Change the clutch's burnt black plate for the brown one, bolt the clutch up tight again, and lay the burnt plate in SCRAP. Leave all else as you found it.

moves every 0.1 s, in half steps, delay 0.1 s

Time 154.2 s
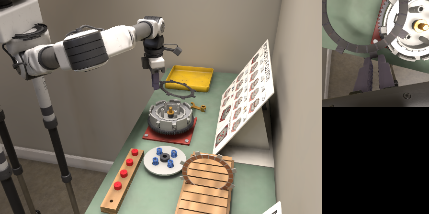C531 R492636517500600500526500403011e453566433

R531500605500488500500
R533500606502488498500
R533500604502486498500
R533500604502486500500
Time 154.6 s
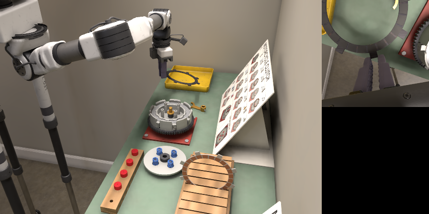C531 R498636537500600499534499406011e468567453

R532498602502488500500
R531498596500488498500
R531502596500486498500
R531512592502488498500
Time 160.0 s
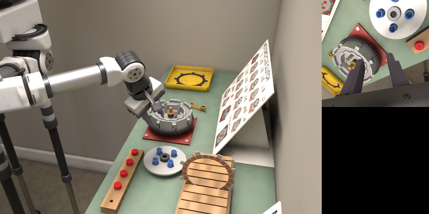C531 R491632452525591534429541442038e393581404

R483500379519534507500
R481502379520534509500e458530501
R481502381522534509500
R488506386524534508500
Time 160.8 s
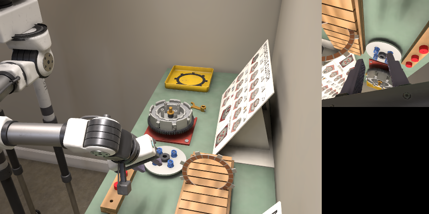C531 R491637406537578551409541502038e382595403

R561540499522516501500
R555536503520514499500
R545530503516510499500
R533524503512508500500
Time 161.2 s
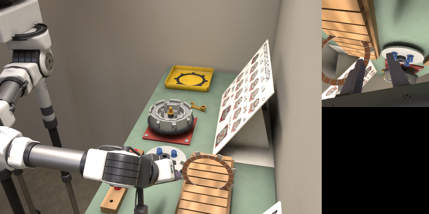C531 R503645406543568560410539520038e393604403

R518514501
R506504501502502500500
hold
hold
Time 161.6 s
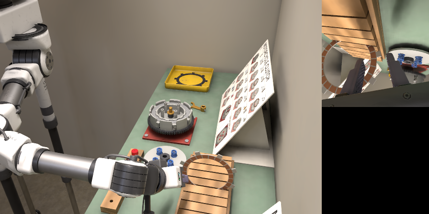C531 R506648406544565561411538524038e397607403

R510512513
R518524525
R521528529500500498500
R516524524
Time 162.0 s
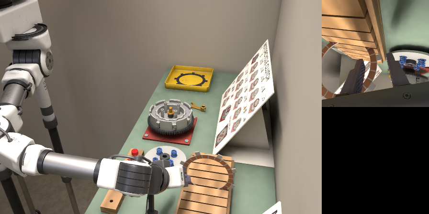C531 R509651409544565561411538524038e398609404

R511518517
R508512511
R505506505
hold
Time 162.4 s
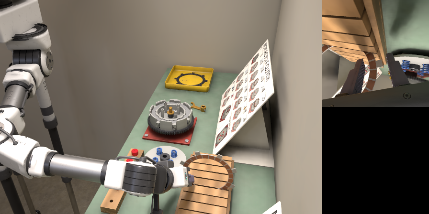C531 R511655413545565561411539524038e399611404

hold
R500500500500500500462
hold
hold
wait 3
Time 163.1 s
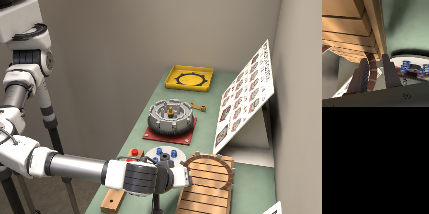C531 R511655413545565561411539524023e399611404

R500490500
R500474500
R500462500
R498462500
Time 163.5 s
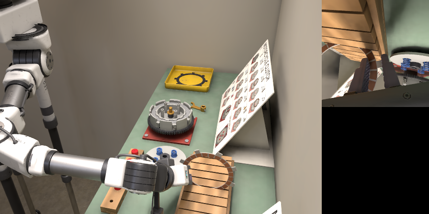C531 R511652413545565561411539524022e399610404

R498458500
R500448498
R504448497
R504456501
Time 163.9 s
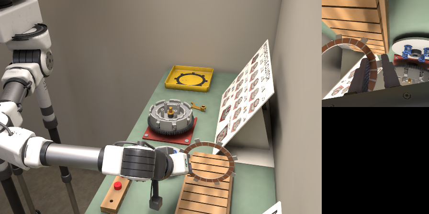C531 R511644413545565561411539524022e398605403

R504470501
hold
hold
hold
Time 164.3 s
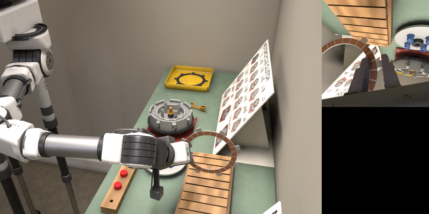C531 R512636413545565561411539524022e399601403

hold
R493498517482488489500
R485496535464474475500
R479494544455468471500
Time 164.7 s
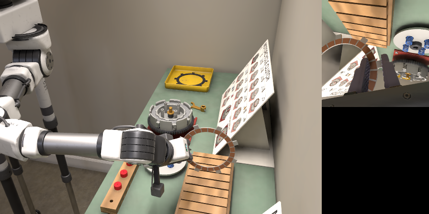C531 R511636415545568558412546514022e398601403

R477492546453464471500
R481492548451462471500
R483492547451460471500
R485494549451460473500e478492499
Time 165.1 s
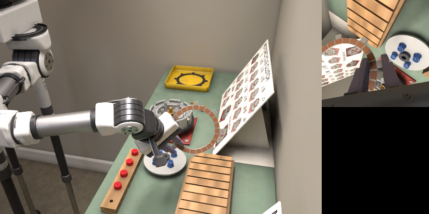C531 R507634425547577544427561471022e390598403

R488496554451460473500e480488501
R490498564453460473500e488484502
R492498576453460473500
R500496587453460473500
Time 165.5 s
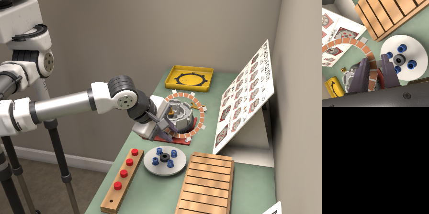C531 R504634438552580530454555430022e385594403

R509496594455462473500
R511500593455462473500
R508504592453464473500
R508504590454466475500
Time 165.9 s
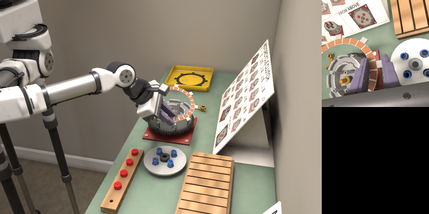C531 R505633458561577518488531406022e390588403

R511508583458468478500
R509520559469476485500
R505534532480486491500
R502536512491494495500
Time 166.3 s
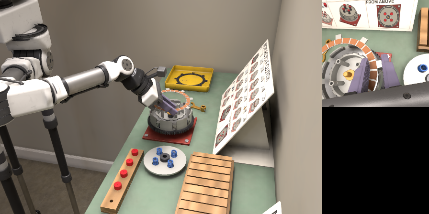C531 R507637474569572510511504401022e402585404

R501532504495498497500
R498518500498498498500
R498506500
hold
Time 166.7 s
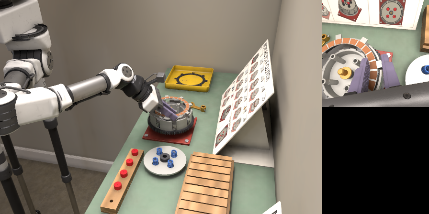C531 R507642475570571509513500401022e405589404

hold
R502506500
R504514501500502500500
R505516503
R503514504
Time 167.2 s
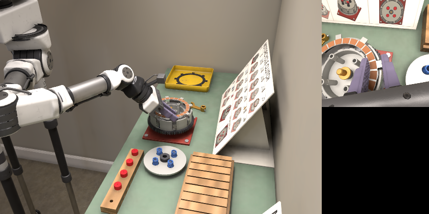C531 R508644475570571509513500401022e405591404

R502512502
R502510500500500500515
R502506500500500500508
hold
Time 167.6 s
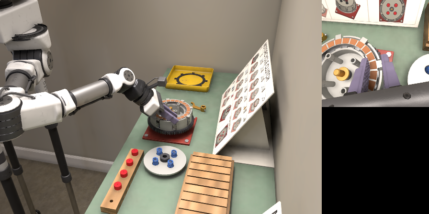C531 R508646475570571509513500401022e406593404

hold
hold
hold
hold
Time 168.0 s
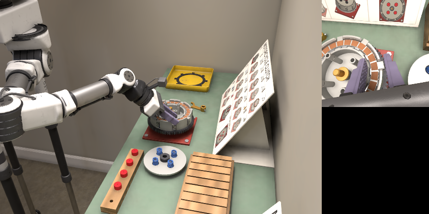C531 R508647475570571509513500401030e407593404

hold
R502480500
R502456500e498458502
R498440500498498502500e494446503
R495436495495494505500e489438506
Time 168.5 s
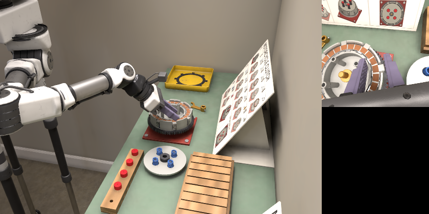C531 R509640475570571509513500401030e406589404

R492450477480480515500
R490468459466462528514
R486486450459450535500e498418525
R485498444460444539500e513482508
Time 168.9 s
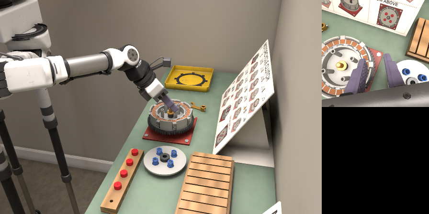C531 R507631469557582507533485407030e404571407

R484508438462434544500e529510502
R482510434465426550500e539502506
R480522438471422549500
R481542444479424548500
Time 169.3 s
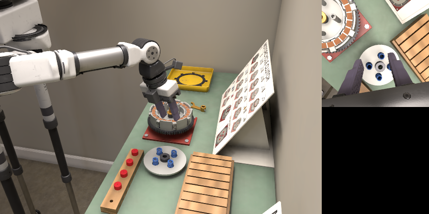C531 R503632455524597503579483442044e409568409

R483562458487442536500
R488574476493470521500
R494566489497488509500
R497546496
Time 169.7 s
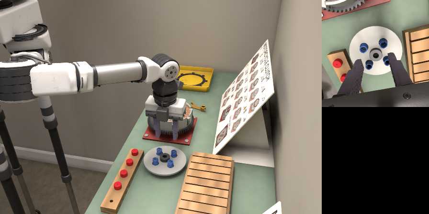C531 R500646448500600500597500474044e418573410

R500526500
hold
hold
R498502498
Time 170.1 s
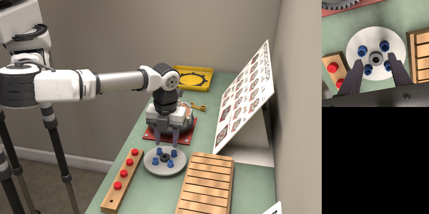C531 R500651447500600500597500475044e419576409

R492510487
R488520476
R491528479
R496534490
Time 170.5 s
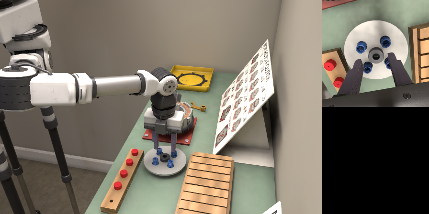C531 R498653445500600500597500475044e417577408

R500536498
R502532500
R502522500
R500514500
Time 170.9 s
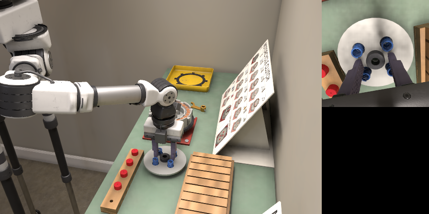C531 R498661444500600500597500475044e417581408

hold
R500502500
R500500500500500500460
R500500500500500500460
R500500500500500500460
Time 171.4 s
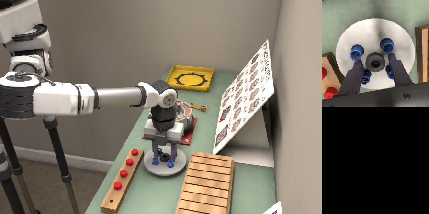C531 R498662444500600500597500474044e418582408

R500500500500500500460
hold
hold
R500496500
R500478502
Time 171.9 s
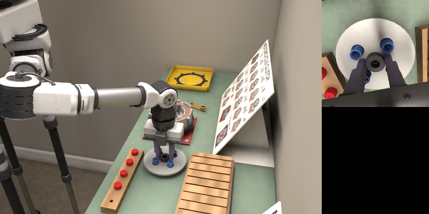C531 R498662444500600500597500474032e418582408

R500456502
R496438501
R496428501
R498438500
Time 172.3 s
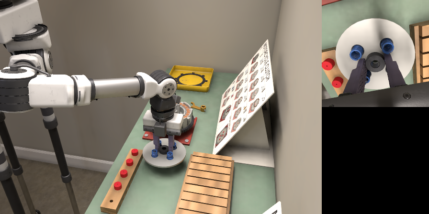C531 R498652444500600500597500474032e416578408

R502456500
R502476500
hold
R500498500
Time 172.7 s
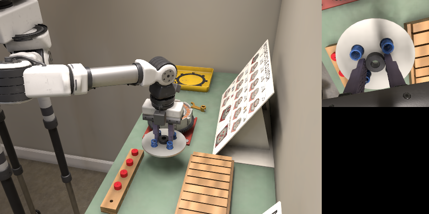C531 R498644444500600500597500474032e415573409

hold
R500494500
R500474502
R501450504
R502436514
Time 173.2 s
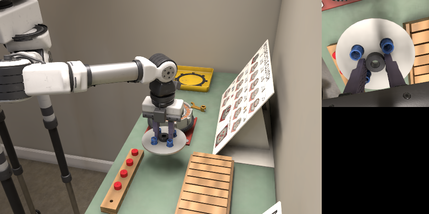C531 R498641444500600500597500474032e415572409

R505438530
R507458556e526488512
R510480575e542514508
R511494585e550516510
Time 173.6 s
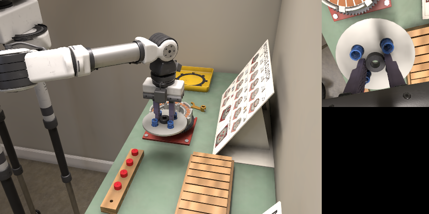C531 R499630453500600500597500474032e417567411

R509496586
R509496586
R509498584
R511498585
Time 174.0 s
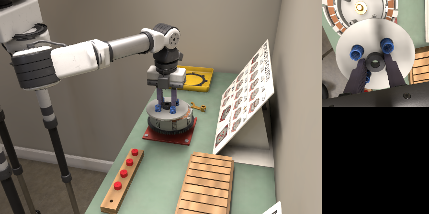C531 R501630472500600500597500474032e429568415

R514498587
R512506575
R509514557
R505522532
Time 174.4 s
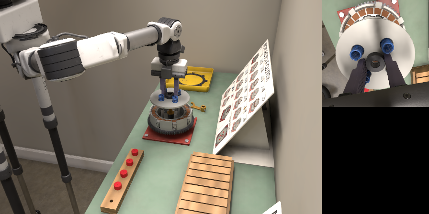C531 R504631489500600500597500474032e441567423

R500524512
R498514500
hold
hold
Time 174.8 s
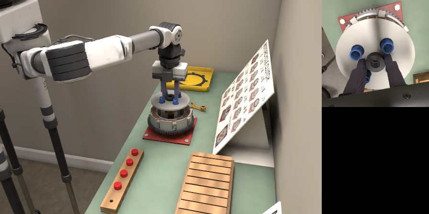C531 R504635492500600500597500474032e444569424

hold
R500508502
R500516502
R498518502
R498516500
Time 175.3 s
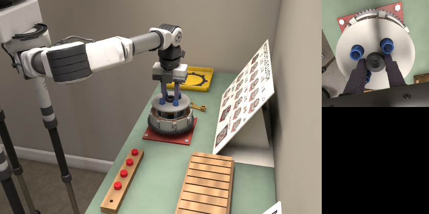C531 R504637492500600500597500474032e445570424

R500510500
hold
hold
hold
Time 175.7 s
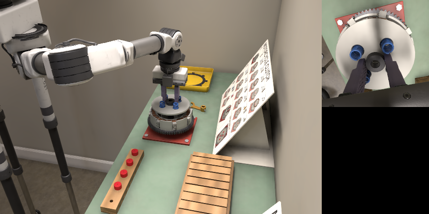C531 R504640492500600500597500474032e445571424

R500508500
R498520500
R498524500
R500524500500500500514
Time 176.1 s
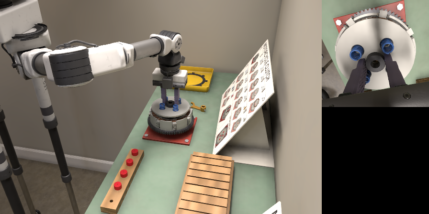C531 R504643492500600500597500474032e445572424

R502518500500500500512
R502510500
R502504500
hold
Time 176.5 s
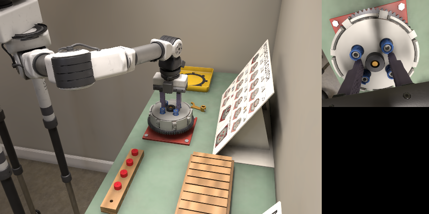C531 R505646492500600500597500475044e446574424

hold
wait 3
R500476500
R498450500
R495436497500502500500
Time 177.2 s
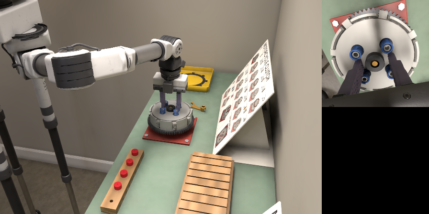C531 R505644492500600500597500475044e446573424

R490436489500506500492
R474458464500516500500
R456484442500526500500
R448498427500532500500e425524449
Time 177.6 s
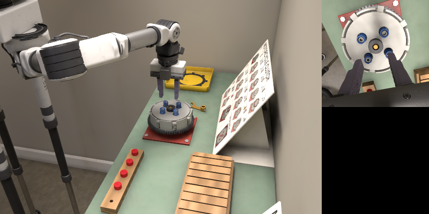C531 R502632488501600500595499469044e440567422

R445502422500534502500e419534448
R442504416500536502500e408516456
R440504416498536500500
R440512416498536500500
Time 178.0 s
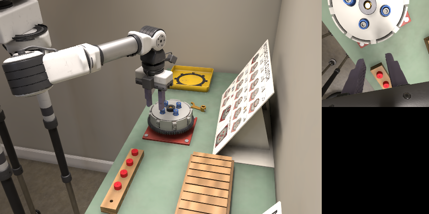C531 R490632471500600500584500446036e421570412

R443524418500538502500
R451548431500542502500
R462568449500544500500
R479574469500538500500
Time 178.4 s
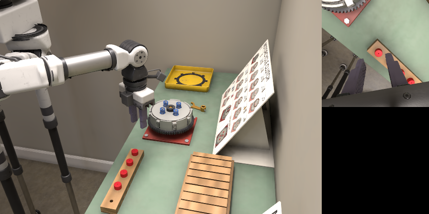C531 R477638454500600500564500423036e401572407

R492572487500530500500
R497560496498522500500
R500542500498514500500
R500520500500506500500
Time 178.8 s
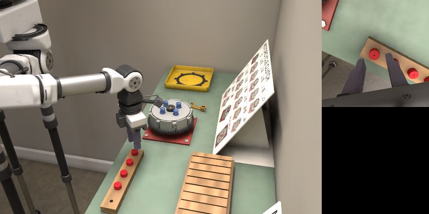C531 R474652450500600500545500411036e398578405

hold
R500500500
hold
R500502502
R498514502
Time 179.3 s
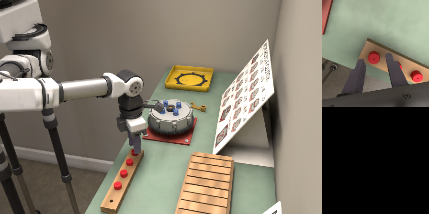C531 R475656450500600500541500409036e398579405

R497528505
R496526503
R498518500500500500464
hold
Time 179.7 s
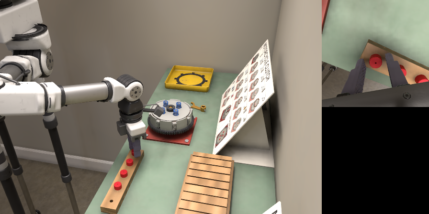C531 R474660450500600500542500409036e399581404

R500502500
hold
hold
hold
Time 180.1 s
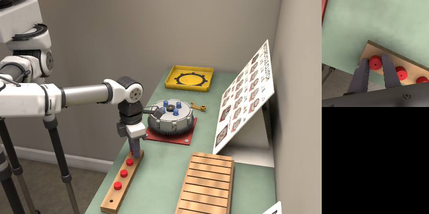C531 R474661450500600500542500409021e399581404

R500498500
R500484500
R502466502500494500500
R502456502500468500500
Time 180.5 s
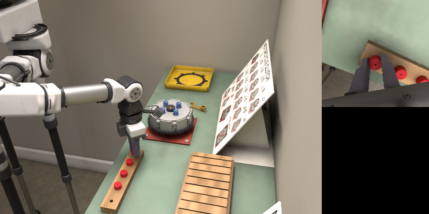C531 R474661450500600500541500409020e399581404

R498452500500442500500
R496450501500430500500
R498452500500430500500
R500462500500442502500
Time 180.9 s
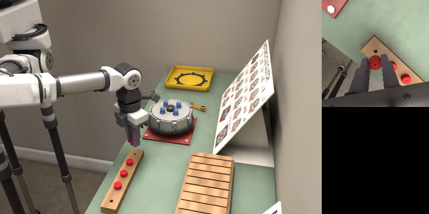C531 R474650451501600500572499430020e397577405

R500474500500460502500
R500486500500478500500
hold
R500500500
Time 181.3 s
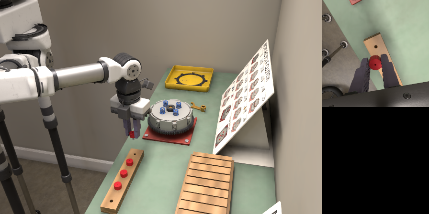C531 R474644451500600500590500457020e396575405

hold
R500498502500496500500
R503478506500478500500
R506458509500452500500
